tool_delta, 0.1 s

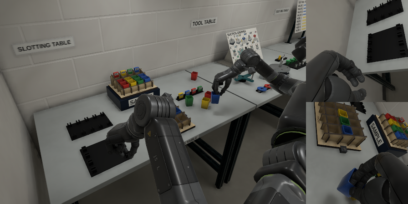R 347 502 887, -4 100 1, -100 -4 7, 0, tips 15 41 124, 23 55 125, 6 54 125, -10 43 56, -22 41 51. L -83 431 406, 0 100 0, 87 0 -49, 10, tips 15 -34 125, 24 -59 125, 6 -59 126, -10 -40 66, -21 -39 60. Base. Camera 634, -1 53 85, 100 1 0

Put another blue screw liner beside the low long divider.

R523536498498499520500t501514495i499493497m499493497r500500500l500500500 L500500500500500500499t500500500i500500500m500500500r500500500l500500500 B500500500
